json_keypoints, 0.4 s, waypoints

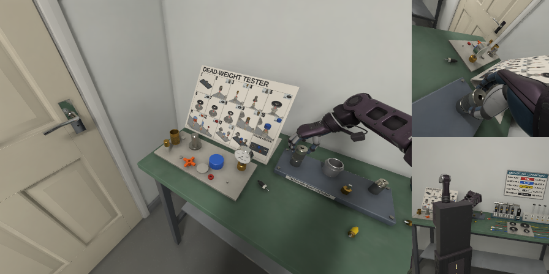R 524 -397 92, 0 0 -100, 40 91 0, 36, tips 12 15 105, 20 63 105, 6 63 105, -8 34 56, -18 33 50. Base. Head -7 40. Camera 135 -14 509, 77 -9 -64, -12 -99 0
{"arm": {"points": [524.7, -397.3, 211.5, 513.0, -422.5, 91.5, 535.6, -371.5, 91.5], "thumb": [12.4, 14.9, 104.6], "index": [19.9, 63.3, 105.4], "middle": [5.6, 63.3, 105.4], "ring": [-7.9, 33.6, 55.6], "little": [-18.3, 33.0, 49.6]}, "base": [0.0, 0.0, 0.000], "head": [-0.125, 0.690]}

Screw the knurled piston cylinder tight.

{"arm": {"points": [524.9, -396.8, 212.2, 515.7, -410.9, 92.2, 532.9, -382.0, 92.2], "thumb": [15.4, 45.4, 95.1], "index": [18.7, 48.7, 101.9], "middle": [4.7, 49.4, 100.6], "ring": [-7.9, 33.6, 51.8], "little": [-17.5, 33.0, 47.1]}, "base": [0.1, -0.1, 0.000]}
